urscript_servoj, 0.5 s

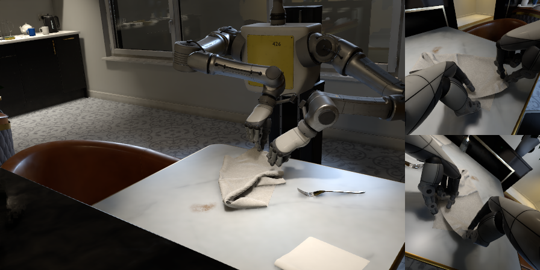R joints 93 9 -84 100 -125 96 -63, 455 155 52, 0 0 -100, 99 -11 0, 0, tips 18 44 133, 18 57 134, 7 48 68, -11 46 60. L joints 16 66 -24 129 80 -60 31, 488 245 33, -32 -38 -87, -87 47 11, 14, tips 15 -30 134, 17 -72 136, 7 -47 80, -11 -43 72. Torso joints 601. Camera 1631 878 588, -72 -61 -33, -62 78 -6
servoj([1.6223, 0.1580, -1.4631, 1.7473, -2.1840, 1.6671, -1.1050]) # right
rq_move(255) # right
set_thumb([0.018, 0.044, 0.133]) # right
set_index([0.018, 0.057, 0.134]) # right
set_middle([0.007, 0.048, 0.068]) # right
set_ring([-0.011, 0.046, 0.060]) # right
servoj([0.2878, 1.1499, -0.4157, 2.2460, 1.3891, -1.0472, 0.5345]) # left
rq_move(221) # left
set_thumb([0.015, -0.030, 0.134]) # left
set_index([0.017, -0.072, 0.136]) # left
set_middle([0.007, -0.047, 0.080]) # left
set_ring([-0.011, -0.043, 0.072]) # left
set_torso([0.601])

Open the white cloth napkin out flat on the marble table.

servoj([1.6441, 0.2239, -1.4327, 1.7565, -2.1323, 1.7011, -1.0938]) # right
set_thumb([0.018, 0.061, 0.125]) # right
set_index([0.021, 0.041, 0.126]) # right
servoj([0.2873, 1.1511, -0.4146, 2.2470, 1.3903, -1.0472, 0.5347]) # left
rq_move(201) # left
set_thumb([0.014, -0.024, 0.134]) # left
set_index([0.017, -0.077, 0.136]) # left
set_middle([0.007, -0.047, 0.079]) # left
set_ring([-0.011, -0.043, 0.071]) # left
